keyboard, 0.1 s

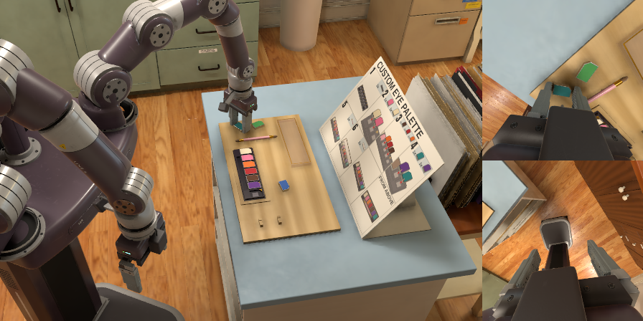R -181 907 578, 0 100 0, -36 0 -93, 94. L 2 1126 1224, 0 100 0, 73 0 -68, 41. Base. Camera 1153, 0 73 69, 100 0 0

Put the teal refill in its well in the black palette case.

L> x41
